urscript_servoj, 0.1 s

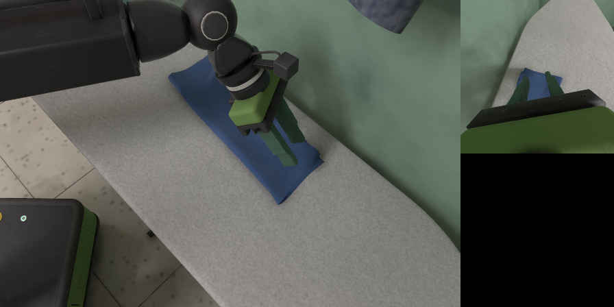R joints 74 203 -31 -63 -138, 164 -840 948, -32 -56 -76, -93 35 13, 41. Torso joints 643. Camera -92 -706 1462, 43 -5 -90, 0 -100 5
servoj([1.2950, 0.203, -0.5497, -1.1010, -2.4154])
rq_move(161)
set_torso([0.643])

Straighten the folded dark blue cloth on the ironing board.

servoj([1.3104, 0.128, -0.6452, -1.0251, -2.3788])
rq_move(85)
